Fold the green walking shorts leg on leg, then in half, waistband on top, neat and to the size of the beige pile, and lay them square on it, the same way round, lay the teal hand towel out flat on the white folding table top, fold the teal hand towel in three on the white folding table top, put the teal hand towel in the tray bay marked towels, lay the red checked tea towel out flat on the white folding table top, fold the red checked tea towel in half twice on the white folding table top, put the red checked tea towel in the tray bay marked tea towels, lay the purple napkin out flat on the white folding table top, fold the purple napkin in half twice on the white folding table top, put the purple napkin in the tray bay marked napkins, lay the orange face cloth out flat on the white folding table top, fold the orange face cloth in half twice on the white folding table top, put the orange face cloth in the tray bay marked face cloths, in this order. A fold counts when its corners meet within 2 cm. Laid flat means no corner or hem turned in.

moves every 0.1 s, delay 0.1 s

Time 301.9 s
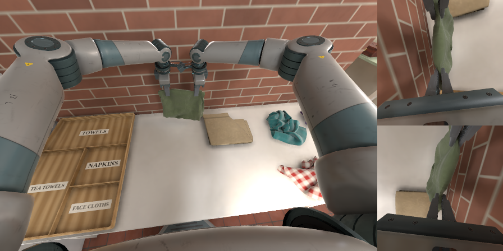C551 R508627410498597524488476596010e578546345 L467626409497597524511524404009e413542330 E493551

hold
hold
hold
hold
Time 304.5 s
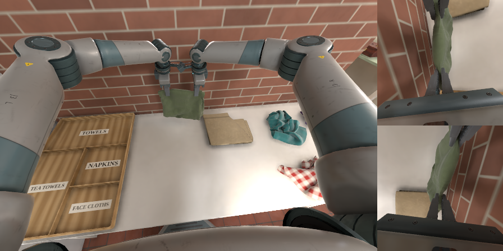C551 R508627410498597524488476596010e578546345 L467626409497597524511524404009e414542330 E493551

B500468500
R506499499499500501500 B500457499
B500448499
B500442499
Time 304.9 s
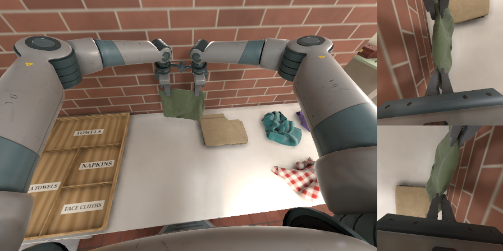C551 R509627410499597524488476596010e581546345 L468626409498597524511524404009e416542330 E494551

B500437499
B500435499
B500435499
B499437499
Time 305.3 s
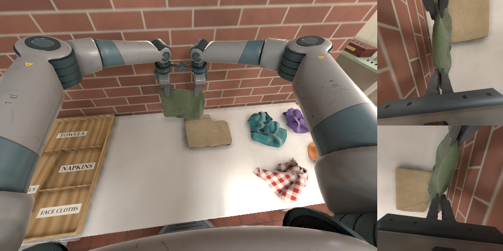C551 R508627410498597523489476597010e582546345 L467626409497597524511524404009e417542330 E493551

B499442499
B500449499
B500458499
B500469500
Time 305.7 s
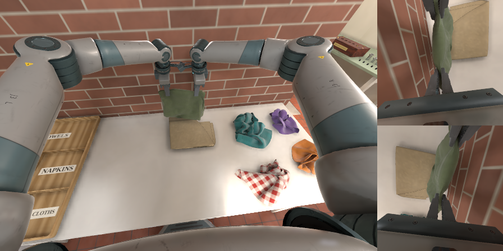C551 R507627410497597523489476596010e579546345 L467626409497597524510524404009e414542330 E493551

B500481500
hold
hold
hold
